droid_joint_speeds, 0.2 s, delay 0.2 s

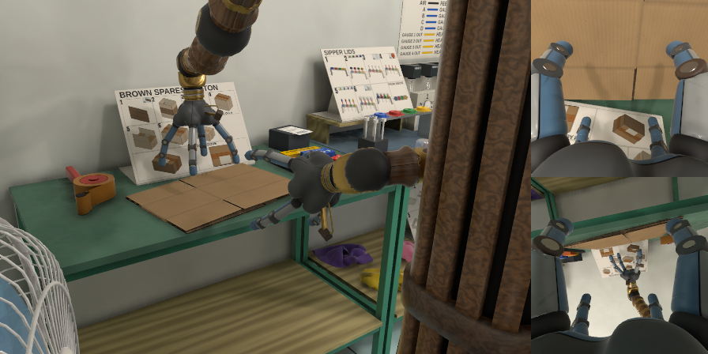R joints -30 -23 -30 104 -76 -60 46, 410 61 914, 91 0 -42, 35 58 74, 195, tips 0 -110 179, 110 0 179, 0 109 179, -110 0 179. L joints -5 48 -20 35 17 -85 -17, 806 85 882, -7 -1 -100, -83 56 5, 195, tips 0 110 179, 110 0 179, 0 -110 179, -110 0 179. Torso joints 563. Base. Camera -399 647 1296, 79 -52 -33, -55 -84 1

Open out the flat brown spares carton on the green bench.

[-0.02, -0.04, -0.06, 0.01, -0.06, -0.07, 0.06, 0.00, 0.000, 0.000, 0.000, 0.000, 0.000, 0.000, 0.000, 0.000, 0.000, 0.000, 0.000, 0.000, 0.08, -0.22, -0.02, 0.42, -0.04, -0.19, 0.05, 0.00, 0.000, 0.000, 0.000, 0.000, 0.000, 0.000, 0.000, 0.000, 0.000, 0.000, 0.000, 0.000, 0.000, 0.048, 0.000, -0.01]
